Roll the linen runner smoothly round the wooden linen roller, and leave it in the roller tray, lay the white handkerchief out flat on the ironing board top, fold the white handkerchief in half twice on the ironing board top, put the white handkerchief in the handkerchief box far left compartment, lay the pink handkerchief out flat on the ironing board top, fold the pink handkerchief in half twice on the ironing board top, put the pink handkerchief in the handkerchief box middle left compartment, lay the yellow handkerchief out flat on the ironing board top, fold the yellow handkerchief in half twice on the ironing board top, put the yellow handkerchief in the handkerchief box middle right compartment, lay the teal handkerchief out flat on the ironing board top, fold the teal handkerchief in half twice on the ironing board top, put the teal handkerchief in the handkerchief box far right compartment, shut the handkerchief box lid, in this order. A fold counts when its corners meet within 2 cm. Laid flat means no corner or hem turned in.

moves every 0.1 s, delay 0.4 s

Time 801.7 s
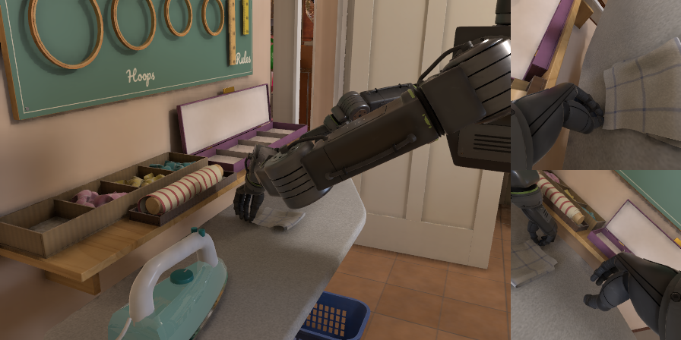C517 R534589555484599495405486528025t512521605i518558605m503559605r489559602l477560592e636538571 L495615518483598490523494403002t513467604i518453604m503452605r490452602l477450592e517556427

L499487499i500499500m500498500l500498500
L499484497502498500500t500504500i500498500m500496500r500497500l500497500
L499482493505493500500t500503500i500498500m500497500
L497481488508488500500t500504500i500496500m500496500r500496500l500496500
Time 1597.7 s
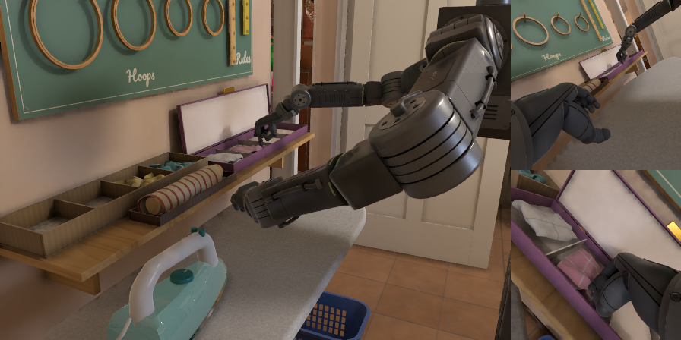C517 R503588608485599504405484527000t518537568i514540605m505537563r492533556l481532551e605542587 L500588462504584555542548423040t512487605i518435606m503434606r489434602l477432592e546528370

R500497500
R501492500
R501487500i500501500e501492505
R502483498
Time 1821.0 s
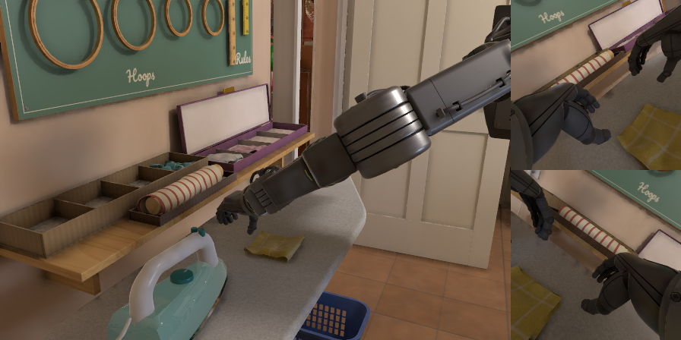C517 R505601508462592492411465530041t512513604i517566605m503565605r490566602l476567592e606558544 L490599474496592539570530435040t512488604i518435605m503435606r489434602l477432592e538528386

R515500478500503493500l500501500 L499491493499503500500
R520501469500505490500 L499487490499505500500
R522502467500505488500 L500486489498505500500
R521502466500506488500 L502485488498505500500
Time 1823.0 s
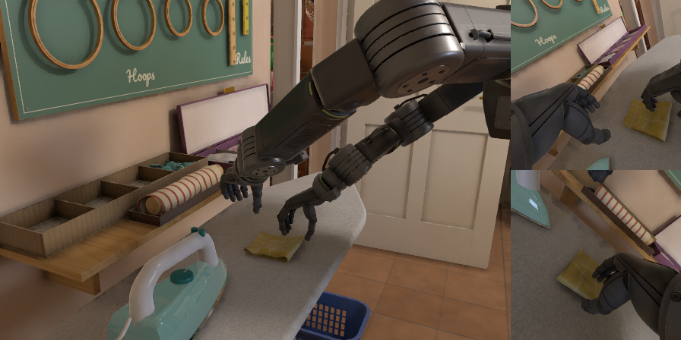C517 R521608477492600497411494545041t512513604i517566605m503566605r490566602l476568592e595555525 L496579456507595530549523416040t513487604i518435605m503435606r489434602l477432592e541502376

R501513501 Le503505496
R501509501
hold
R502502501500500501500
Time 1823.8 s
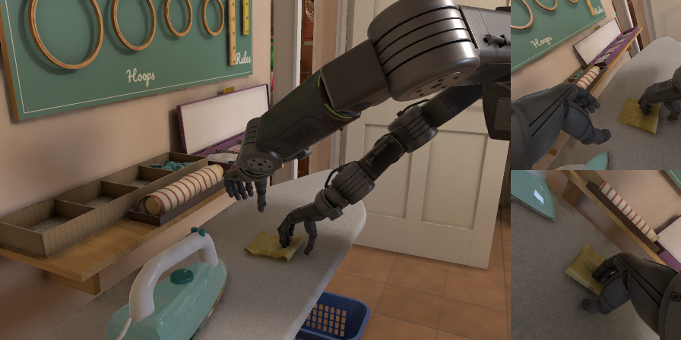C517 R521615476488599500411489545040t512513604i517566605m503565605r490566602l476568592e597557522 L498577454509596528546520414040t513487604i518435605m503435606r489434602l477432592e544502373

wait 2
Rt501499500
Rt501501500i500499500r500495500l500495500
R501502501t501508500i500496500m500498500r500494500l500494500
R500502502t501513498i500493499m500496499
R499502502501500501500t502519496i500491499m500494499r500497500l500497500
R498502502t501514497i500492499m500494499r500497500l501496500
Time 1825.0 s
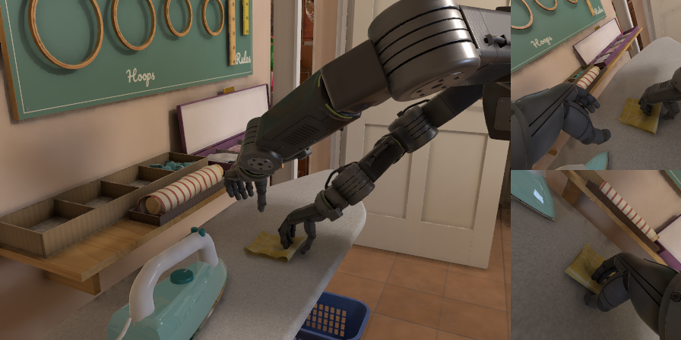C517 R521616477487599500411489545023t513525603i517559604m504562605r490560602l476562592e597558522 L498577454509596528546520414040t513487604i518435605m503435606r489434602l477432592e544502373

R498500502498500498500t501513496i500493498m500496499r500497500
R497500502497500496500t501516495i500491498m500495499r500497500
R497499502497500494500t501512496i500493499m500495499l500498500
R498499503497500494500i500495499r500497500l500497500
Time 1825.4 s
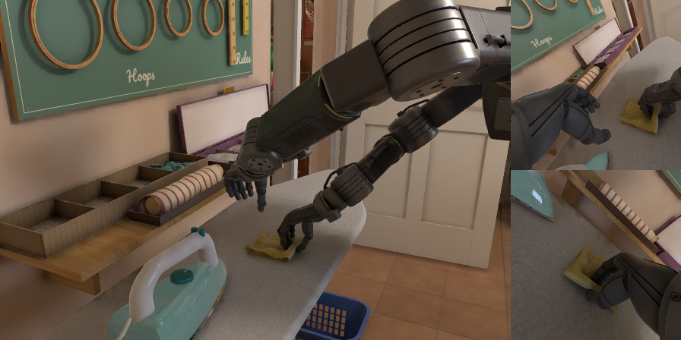C517 R519616477486599501411487545020t513526603i517557605m503559605r490556602l477558592e596557521 L498577454509596528546520414040t513487604i518435605m503435606r489434602l477432592e544502373

R498499503497500493500t501506498i500495499m500497499
R498500502496499493500i500494498m500497499r500497500l500497500
R498500502496499493500t501507497
R498500502496499493500r500498500
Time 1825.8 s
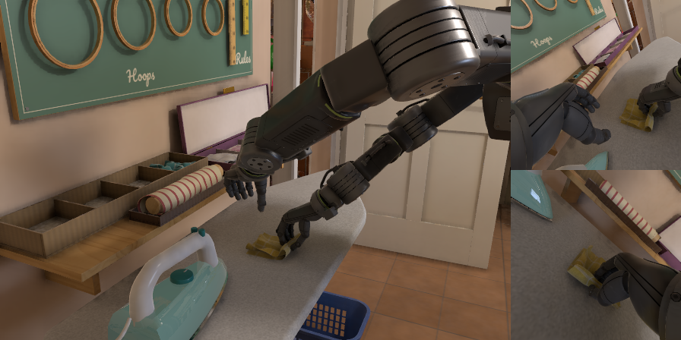C517 R518616478489599499411490545003t514538600i517551604m503555604r490553602l477555592e596557521 L498577454509596528546520414040t513487604i518435605m503435606r489434602l477432592e544502373

R498500501496500493500m500498500
R499500501497500494500
Ri500493498l500499500
Rt501508497m500498499r500499500
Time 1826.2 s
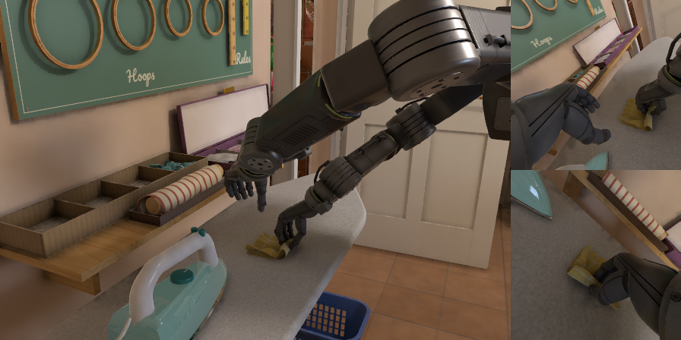C517 R518615478496600495410499545001t514538601i518550604m503552604r490550602l477552592e595556521 L498577454509596528546520414040t513487604i518435605m503435606r489434602l477432592e544502373

hold
Ri499493498m500497499
Rr500499500l500499500
Ri499492498
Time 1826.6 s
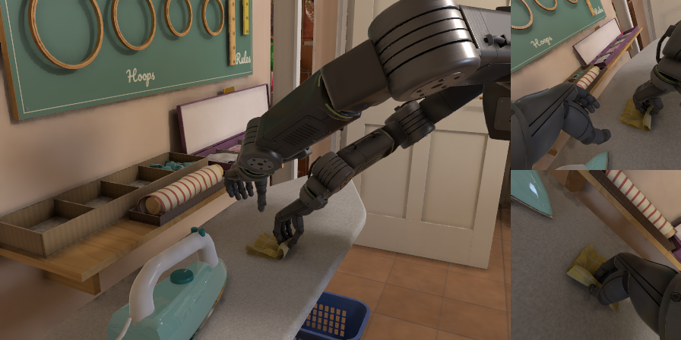C517 R517615478503600492411506544000t514538601i518550604m503551604r490549602l477551592e594554520 L498577454509596528546520414040t513487604i518435605m503435606r489434602l477432592e544502373

Rt501510496r500499500
Ri500491497m500497499r500499500
Rt501511495l500499500
Rr500499500
hold
Rr500499500
Rm500497499
Rt501511495
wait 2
R500498500502500503500i499491497
R499495499504500506500e499497500
R498493500506501509500r500499500e499497501
R498491500507501511500
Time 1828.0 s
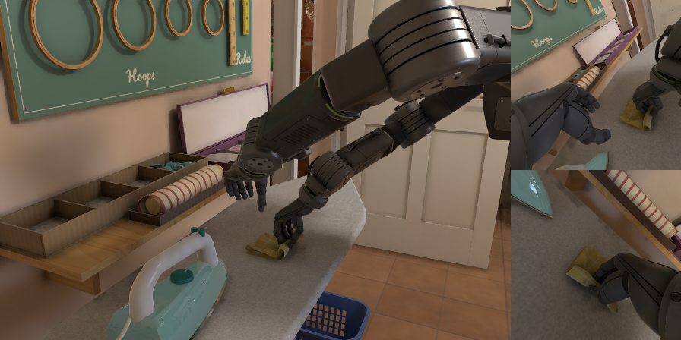C517 R517615478503600492411507544000t514538601i518550605m503550604r489548602l477548592e594554520 L498577454509596528546520414040t513487604i518435605m503435606r489434602l477432592e544502373

R498489501507501511500
R498488502507501511500m501497499
R497487503506500510500
R496486503506500510500
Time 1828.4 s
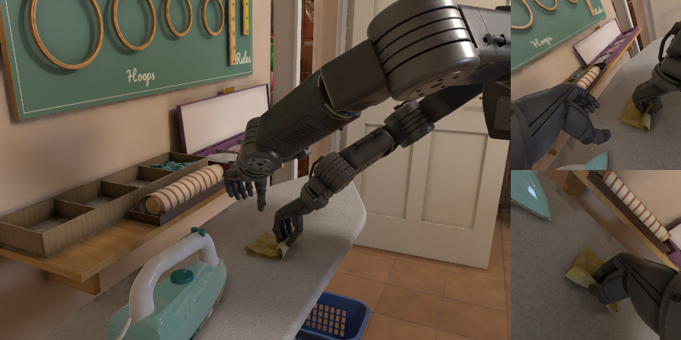C517 R516614478498600496411500545000t514538601i517550605m503550604r489547603l477548592e594554520 L498577454509596528546520414040t513487604i518435605m503435606r489434602l477432592e544502373

R495485504506500509500
R494485505506500509500
R493484506506500508500t501511495
R493483506506500508500
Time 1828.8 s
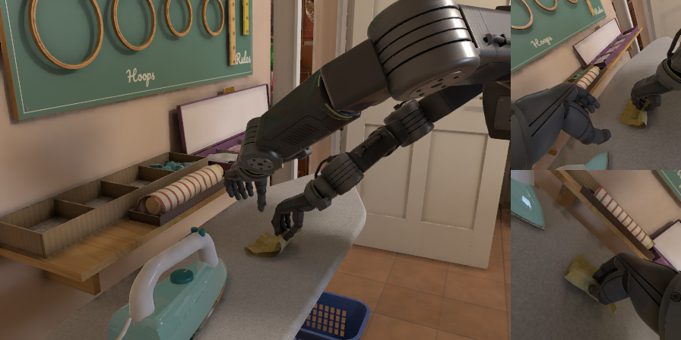C517 R515609479485599504412485545000t514538601i517550605m504550604r489547603l477548592e593553521 L498577454509596528546520414040t513487604i518435605m503435606r489434602l477432592e544502373

R493483507506500508500
R492483506505500508500m500496499l500499500e501501500
R493483507504500507500i500490496
R493482507503500506500
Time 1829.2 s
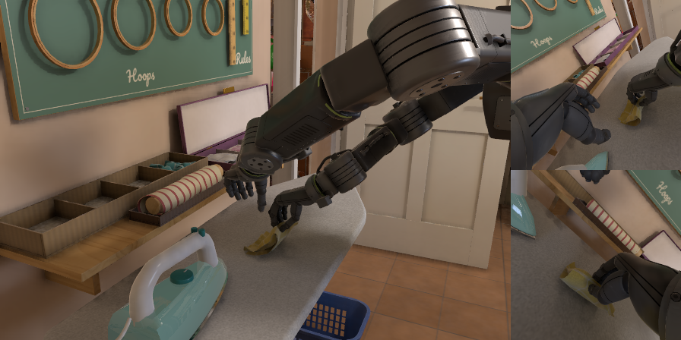C517 R512605481477597509413476543000t514538601i517550605m504550604r489547603l477548592e593553522 L498577454509596528546520414040t513487604i518435605m503435606r489434602l477432592e544502373

R495482507503500505500t501512495r500499500
R495481508503500505500
R496480508502501504500
R496479508502500504500
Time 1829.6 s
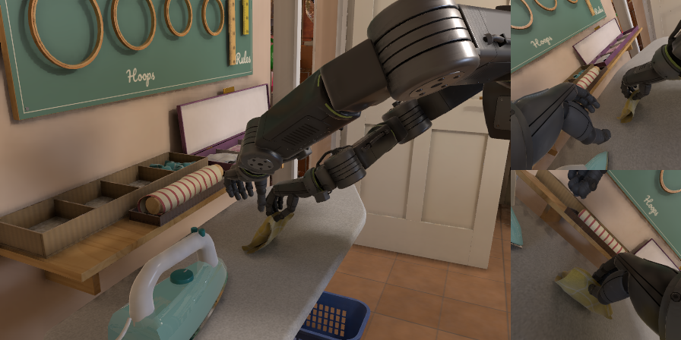C517 R509599483470594514416467542000t514538601i517550605m504550605r489547603l477548592e593552523 L498577454509596528546520414040t513487604i518435605m503435606r489434602l477432592e544502373

R496478507502500504500i499489496
R496479506502500504500
R498484504
R499491503
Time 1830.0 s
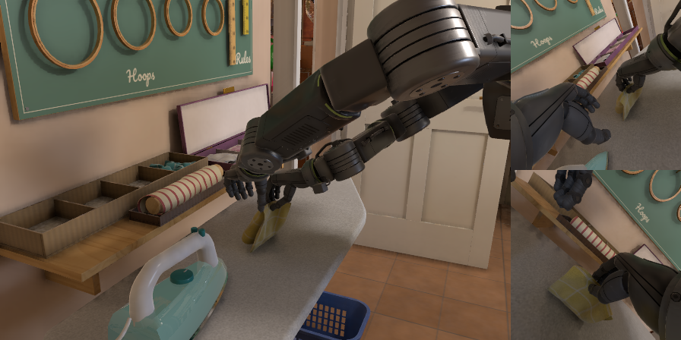C517 R507593485466592517417462541000t514539602i518551605m504550605r489546603l477548592e592551524 L498577454509596528546520414040t513487604i518435605m503435606r489434602l477432592e544502373

hold
hold
hold
hold
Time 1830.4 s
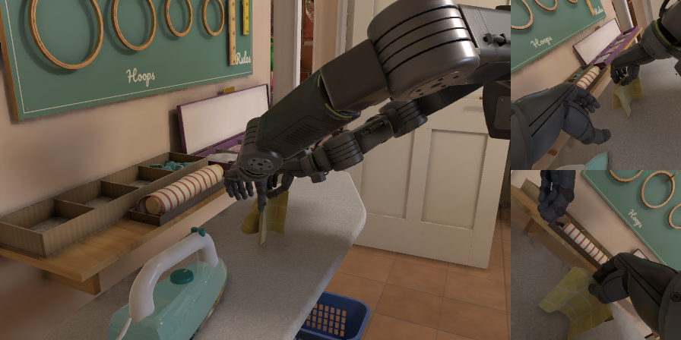C517 R506587487463591519419458540000t514539602i517551605m504550605r489546603l477548592e591549527 L498577454509596528546520414040t513487604i518435605m503435606r489434602l477432592e544502373

hold
hold
hold
hold
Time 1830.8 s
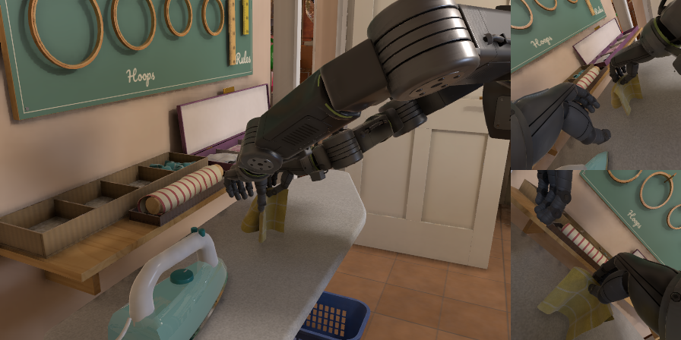C517 R506587487462591519419458540000t514539602i517551605m504550605r489546603l477548592e591549527 L498577454509596528546520414040t513487604i518435605m503435606r489434602l477432592e544502373

hold
hold
hold
hold
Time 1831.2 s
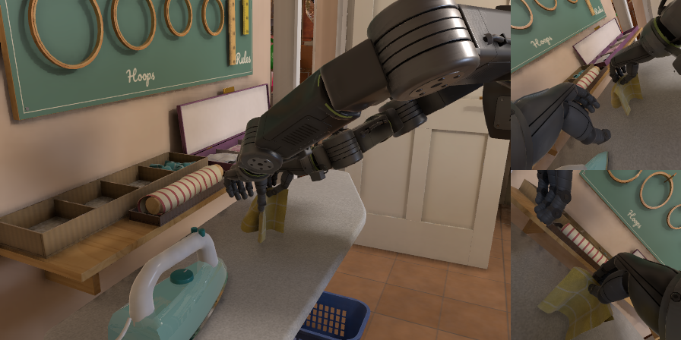C517 R506587487462591519419458540000t514539602i517551605m504550605r489546603l477548592e591549527 L498577454509596528546520414040t513487604i518435605m503435606r489434602l477432592e544502373

hold
hold
hold
hold
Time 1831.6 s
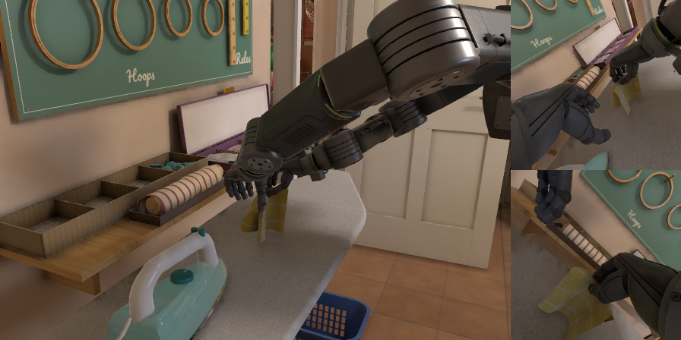C517 R506587487462591519419458540000t514539602i517551605m504550605r489546603l477548592e591549527 L498577454509596528546520414040t513487604i518435605m503435606r489434602l477432592e544502373

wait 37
R503492509500499501500e504503509 L499502506501499501500
R504485518501499502500e510510515 L497504512503498502500e496510504
R506479527501499503500e515513522 L495506517505497503500e495515505
R506477531501499503500e516513524 L494506519506496503500e496517505
R507476533501498504500e516509527 L495504518506495503500e496516505
R508476533502498504500e514505529 L495503517506495503500
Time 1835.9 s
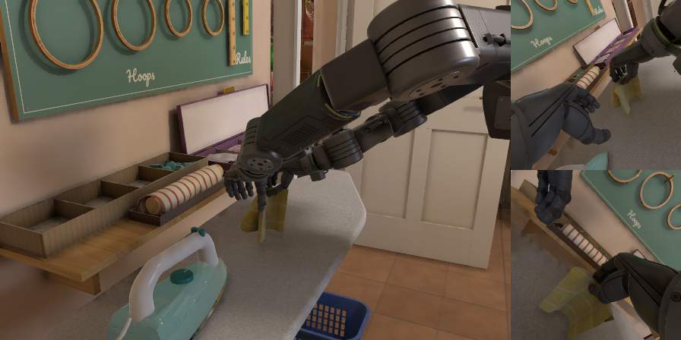C517 R506586487462591519419458540000t514539602i517551605m504550605r489546603l477548592e591549527 L498577454509596528547521414040t513487604i518435605m503435606r489434602l477432592e544502373

R509478534502498504500 L496502517506495504500
R509479534 L498502517506495504500
R508480534502499503500 L499501517506495504500
R508482534502499503500 L500501516505495503500
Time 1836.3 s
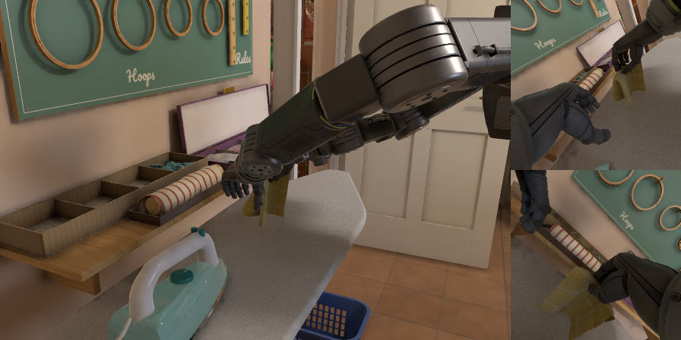C517 R507579496459589519419455539000t514539602i517551605m504550605r489546603l477548592e596553534 L495579460506594533549526417040t513487604i518435605m503435606r489434602l477432592e542507375

R509484534502499504500 L500499515504495504500t500499500
R510485535502499504500 L500498515503495505500t500499500m500501500l500501500
R511485536502499504500e517493531 L501497516502495505500t500495499i500502500m500502499
R511485537502500504500e518492531 L501497517501495505500t500499500i500501500m500501500r500501500
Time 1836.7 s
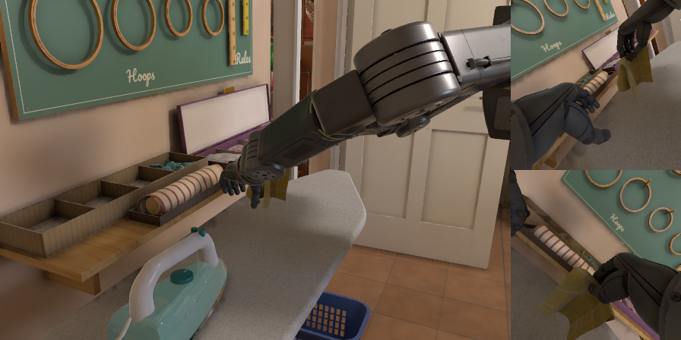C517 R509572506456588520420452536000t514539602i517551605m504550605r489546603l477548592e600553544 L494579465501592539552533421040t513487604i518435605m503435606r489434602l477432592e541510376

R510485538502500505500e518491530 L502496516501495505500
R509485539502500505500e519491528 L502495515501495506500l500501500
R509486539502500505500e520491527 L501493513501495506500
R509486540502500504500 L502492513501495506500r500501500l500501500
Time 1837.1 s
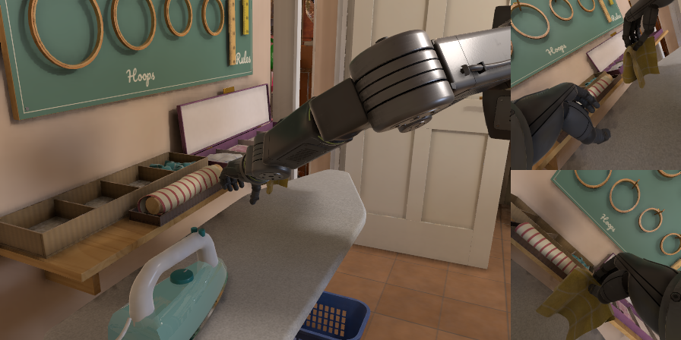C517 R511567517452585521422448534000t514539602i517551605m504550605r489546603l477548592e605552553 L493579470495591542555538425038t513486604i518435605m503435605r489434602l477433592e540512378

R511488540502500504500 L501490514501495505500t500495499i500502500m500502499
R512488541502500504500 L502490515501495505500t500499500i500501500m500501500r500501500l500501500
R513489542502501504500 L503488515501495505500t500494500i500502500m500502500
R513489542502501505500 L504487514501495506500t500501500r500501500l500501500
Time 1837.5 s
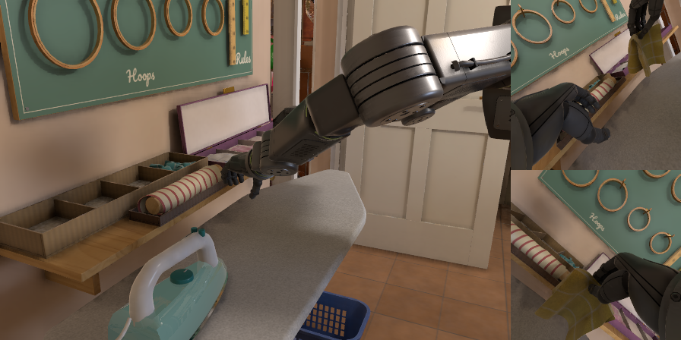C517 R514562528448583522424444533000t514539602i517551605m504550605r489546603l477548592e611549562 L493577474487590542556542429038t512486604i518436605m503436605r489435602l477434592e538511381

R514489543502500505500e529489524 L505486513501495506500t500501500
R514490542502500504500e529488523 L506487512501495505500
R511493532501500503500e522490517 L505490510501496504500m500499500
L504494506
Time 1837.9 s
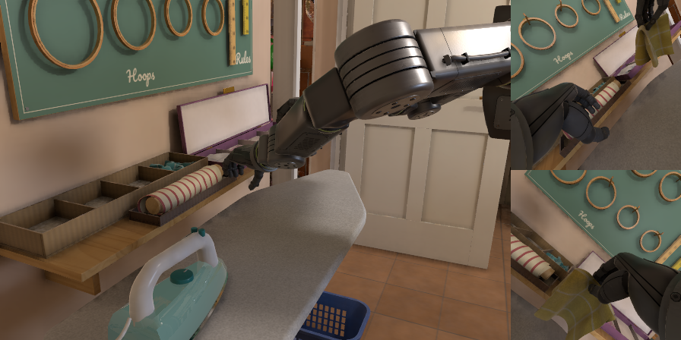C517 R517559541445580524427440532000t514539602i517551605m504550605r489546603l477548592e618546570 L493574479480588543558546432034t512483604i517437605m503437605r489436602l477434592e536509383

R504499508 L502498502500499501500
hold
hold
hold
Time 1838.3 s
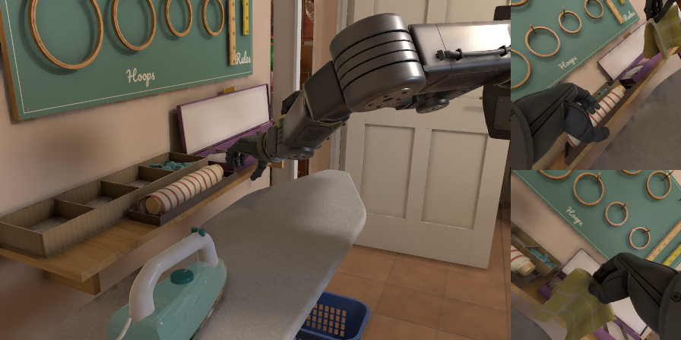C517 R520555553441577526430436531000t514539602i517551605m504550605r489546603l477548592e627543576 L494570483473587542558549436034t512484604i517438605m504438605r489437602l477435592e535508385

hold
B502499500
B510493501
B522484501
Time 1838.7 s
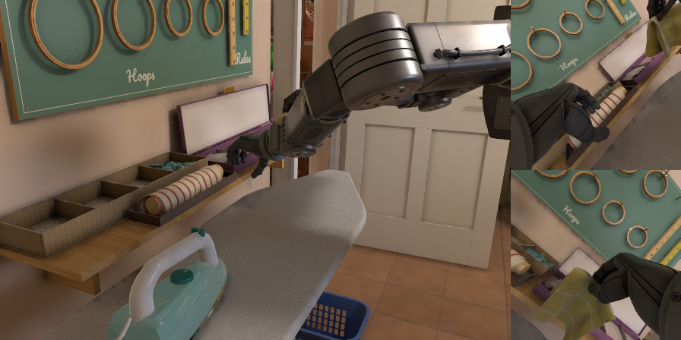C517 R521555555441577526430436531000t514539602i517551605m504550605r489546603l477548592e628543577 L494569483472586542559550436034t512484604i517438605m503437605r489437602l477435592e535507386

B534476502
B541472502
B541471502
B535475502
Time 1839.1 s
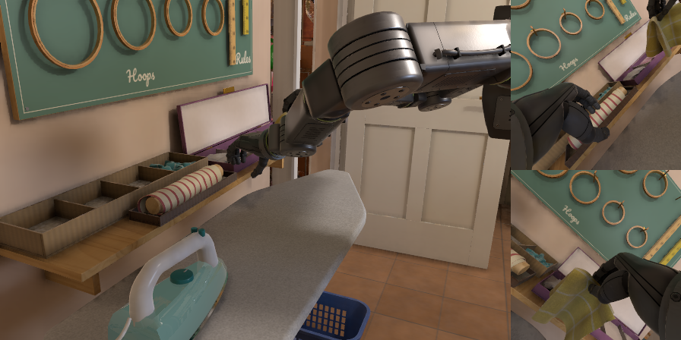C517 R521554556441576526430435531000t514539602i517551605m504550605r489546603l477548592e627543579 L494569484472586542559550436034t512484604i517438605m503437605r489437602l477435592e534507387

B523484502
hold
hold
hold
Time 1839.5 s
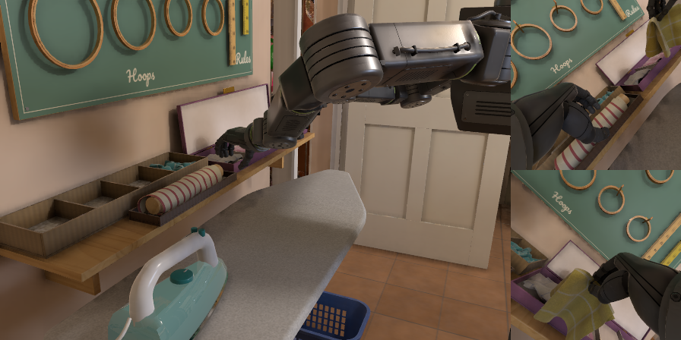C517 R512555574441577525430436531000t514539602i517551605m504550605r489546603l477548592e619543596 L485569501472587542559550436034t512484604i517438605m503437605r489437602l477435592e527507404

hold
hold
hold
hold
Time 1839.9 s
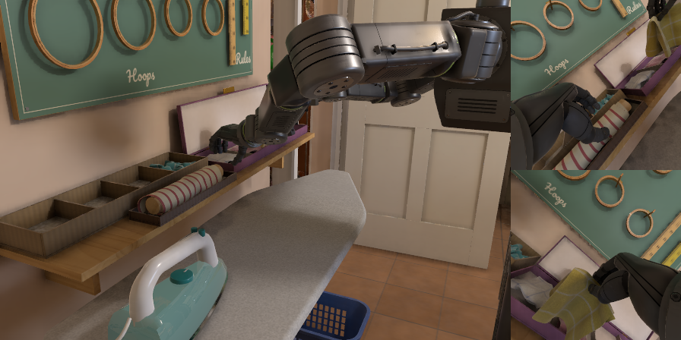C517 R509555579441577525430436530000t514539602i517551605m504550605r489546603l477548592e616543602 L483569507472586542559550437034t512484604i517438605m503437605r489437602l477435592e524507409

R502499498
hold
hold
hold
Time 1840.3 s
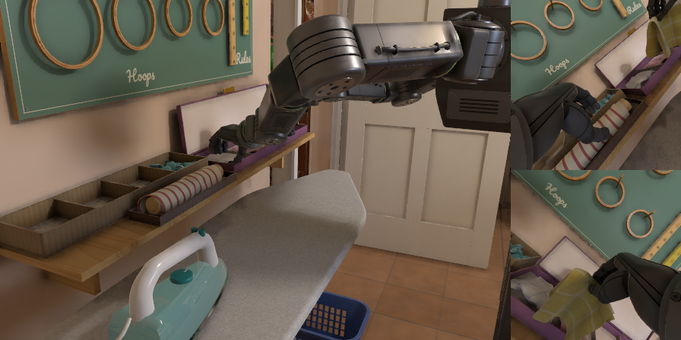C517 R508555579441577525430436531000t514539602i517551605m504550605r489546603l477548592e615543602 L482569507472587542559550437034t512484604i517438605m503437605r489437602l477435592e524507410

hold
hold
hold
hold
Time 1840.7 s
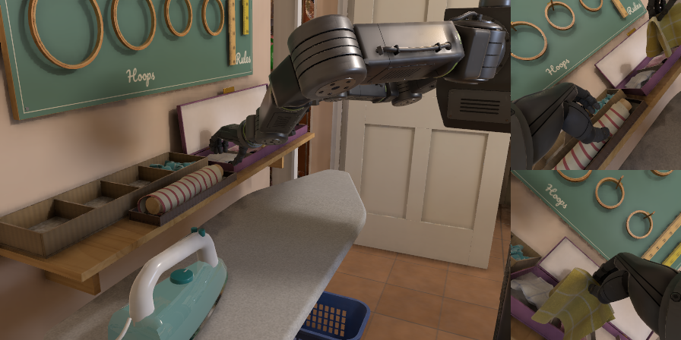C517 R509555579441577525430436530000t514539602i517551605m504550605r489546603l477548592e615543602 L482569506472586542559550437034t512484604i517438605m503437605r489437602l477435592e524507410

hold
hold
hold
R507500514500500501500 L500497503499499500500
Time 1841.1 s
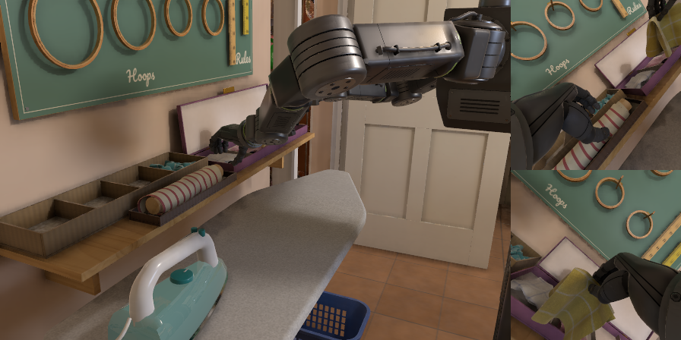C517 R509555579441576525430436530000t514539602i517551605m504550605r489546603l477548592e615543602 L482569506472586542559550437034t512484604i517438605m503437605r489437602l477435592e524507410

R513499529501500502500 L498494506
R517499542501501503500 L496492510498498500500e495495509
R517499547502501503500 L495491512498498500500e495496509
R514499548502501503500 L493491513498498500500e494495512
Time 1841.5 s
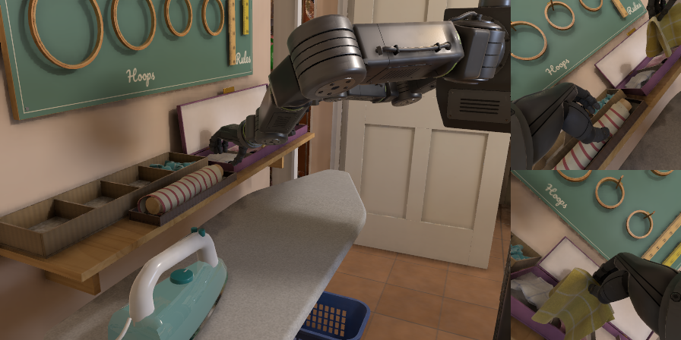C517 R509555579441577525430436530000t514539602i517551605m504550605r489546603l477548592e615543602 L482569506472586542559550437034t512484604i517438605m503437605r489437602l477435592e524507410

R511499546502500503500e526488512 L490492514499498499500
R508500545501500503500e522488509 L489492515499498499500
R506500545501501503500e518489507 L489492516499497500500
R505501545501501503500 L489494517498497500500
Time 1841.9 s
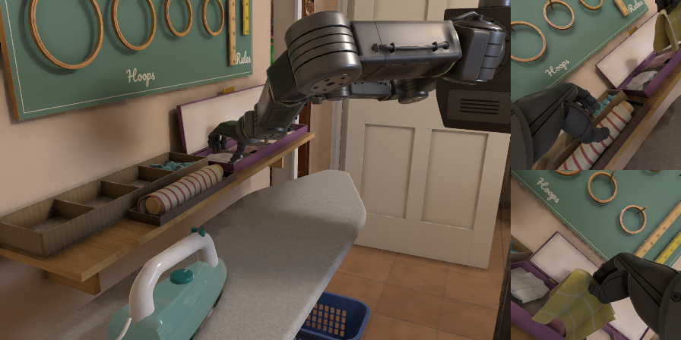C517 R512554589439575526431434530000t514539602i517551605m504550605r489546603l477548592e623541606 L481567509471587540560549437034t512484604i517438605m503437605r489437602l477435592e523506412

R504501543502501503500 L489495517
R503500541502501503500 L487496517498498500500
R502499540502501503500 L486496517498498500500
R500499539501501504500 L485496517498498500500
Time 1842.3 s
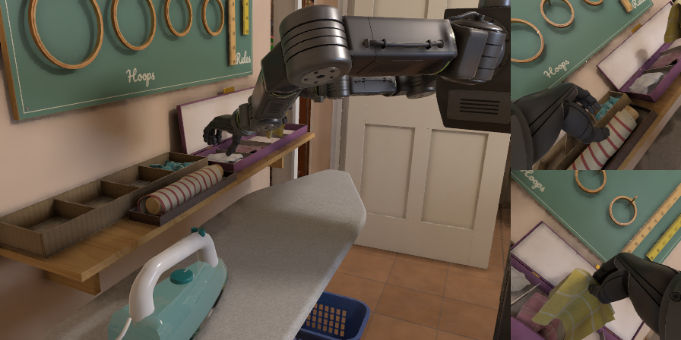C517 R515554605437572528434431529000t514539602i517551605m504550605r489546603l477548592e631537609 L477564514471588538562547438034t512484604i517438605m503437605r489437602l477435592e520503419

R498500538501501504500 L484496518498497500500
R495501535502501504500 L483496517
R493501533 L483497517498497500500
R491502530502501503500 L483498518498497499500e495499525
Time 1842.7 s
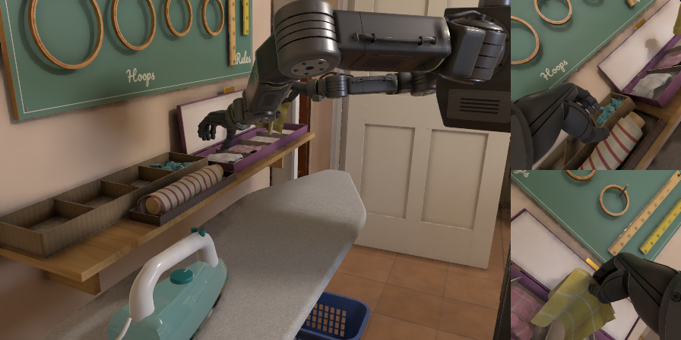C517 R515554616435570529436429529000t514539602i517551605m504550605r489546603l477548592e633536610 L474563519471589535564546438034t512484604i517438605m503437605r489437602l477435592e518501424

R488503529502501504500 L482499520497496499500
R485507528502501504500 L479500522496496499500
R482510529502501504500 L477500523496496499500e496500536
R480513528502501504500 L475500525496496498500e497502538
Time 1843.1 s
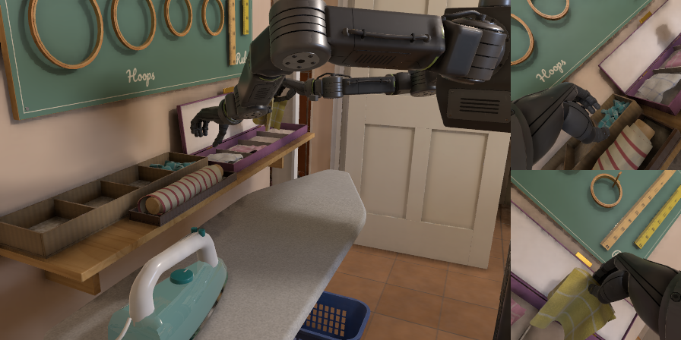C517 R514554628433567531439426528000t514539602i517551605m504550605r489546603l477548592e633537610 L468562524470590533565544439034t512484604i517438605m503437605r489437602l477435592e516499431

R480515525502501504500e469519481 L475501524496496498500e498505538
R486512517e476515484 L482501518
L490500510498498500500
hold
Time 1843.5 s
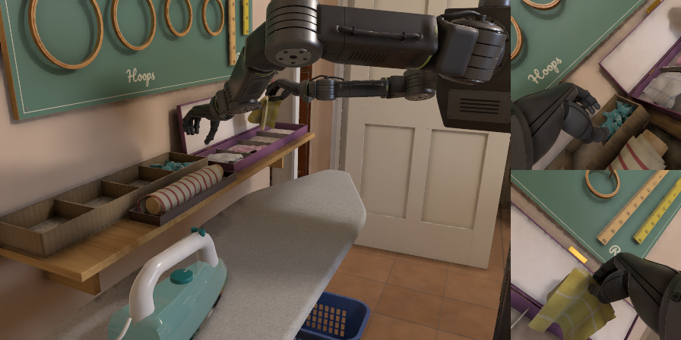C517 R509555637431564532442423527000t514539602i517551605m504550605r489546603l477548592e628540607 L462562530470591528569541440034t512484604i517438605m503437605r489437602l477435592e515498441

hold
hold
L500501500
hold
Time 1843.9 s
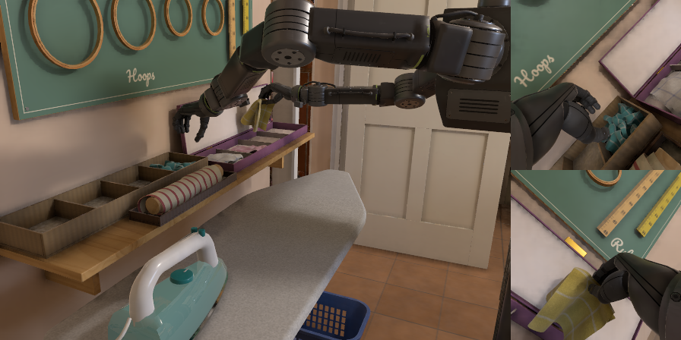C517 R504559644429562533444421526000t514539602i517551605m504550605r489546603l477548592e620545603 L455562537472593524571537441034t512484604i517438605m503437605r489437602l477435592e514499450

hold
hold
R501500499
hold
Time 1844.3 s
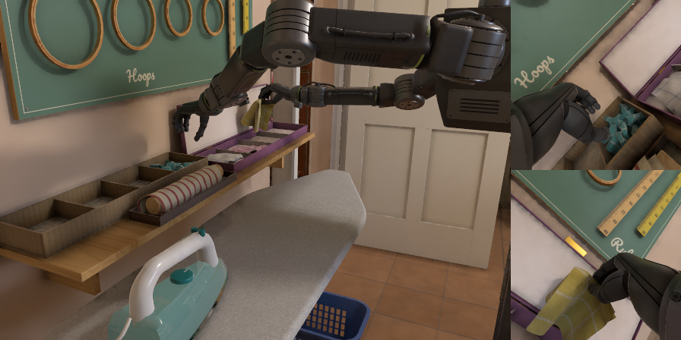C517 R504559644429561534445421526000t514539602i517551605m504550605r489546603l477548592e620545602 L455562537471593524571537441034t512484604i517438605m503437605r489437602l477435592e514499451

R500501498
hold
hold
R501500499
